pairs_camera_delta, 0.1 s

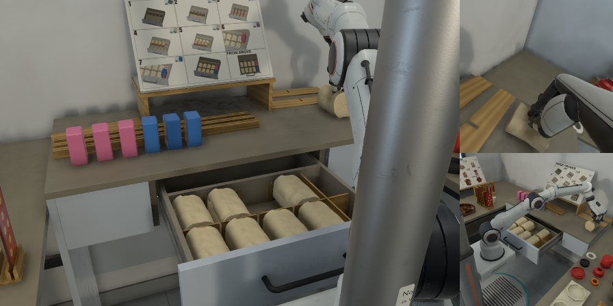R 360 -212 1250, -4 81 58, 94 -16 30, 0, tips 21 48 176, 31 61 175, 9 72 179, -14 60 80, -31 59 73. Base. Camera 583, -1 -90 -44

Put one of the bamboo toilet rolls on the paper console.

position x=-4 y=+1 z=+0 rotation rx=-0.1 ry=+0.1 rz=-0.1 grip=+22 thumb thumb_x=+1 thumb_y=-6 thumb_z=+1 index index_x=+3 index_y=+30 index_z=+4 middle middle_x=+0 middle_y=+18 middle_z=+0 ring ring_x=+0 ring_y=-2 ring_z=+8 little little_x=+1 little_y=-3 little_z=+10 | base forward=+0 left=+0 turn_left=+0.0
